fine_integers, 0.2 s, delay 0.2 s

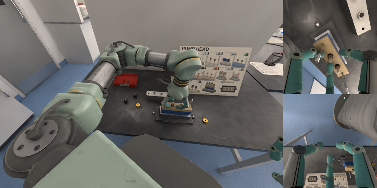R 326 -204 1032, 0 0 -100, 0 100 0, 41, tips 0 -29 146, 24 14 146, -24 14 146. L 445 115 912, 0 0 -100, 86 50 0, 38, tips 0 34 136, 21 -12 133, -21 -12 133. Base. Head 37 46. Camera 90 48 1332, 55 42 -72, 60 -80 0
32620,-20434,103193,0,-31397,11,4051,0,-2875,14624,2428,1397,14645,-2427,1399,14645,44548,11528,91194,-15670,-27220,18,3840,0,3369,13588,2085,-1194,13293,-2076,-1181,13296,0,0,0,6418,8000

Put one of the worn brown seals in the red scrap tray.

32626,-20438,103193,2,-31391,11,4081,0,-2885,14623,2453,1423,14655,-2452,1424,14655,44576,11567,91038,-15613,-27247,13,2734,0,2301,13293,1841,-1062,13295,-1832,-1049,13298,-3,0,3,6403,7998
